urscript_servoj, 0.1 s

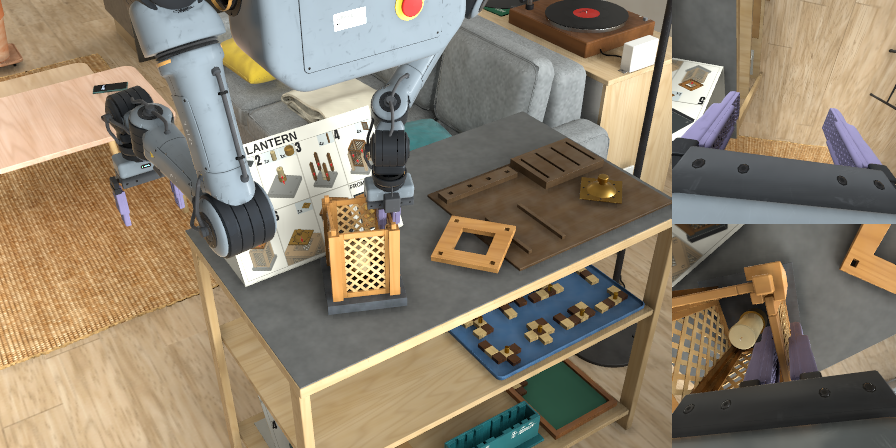R joints 49 33 -128 107 -32 -57 -9, 171 -174 976, 14 -5 -99, -37 -93 0, 16. L joints -27 -2 6 127 4 -100 -10, 275 280 1131, 0 0 -100, 0 100 0, 94. Torso joints 782. Base. Camera -991 533 1966, 72 -36 -59, -48 -87 -5
servoj([0.8468, 0.5728, -2.2335, 1.8696, -0.5533, -0.9926, -0.1593]) # right
rq_move(211) # right
servoj([-0.4634, -0.0367, 0.1001, 2.2117, 0.0683, -1.7474, -0.1732]) # left
rq_move(0) # left
set_torso([0.782])
set_base([0.000, 0.000, 0.0000])

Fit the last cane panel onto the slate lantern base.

servoj([0.8473, 0.5731, -2.2334, 1.8697, -0.5536, -0.9918, -0.1594]) # right
rq_move(178) # right
set_base([0.000, 0.000, 0.0004])
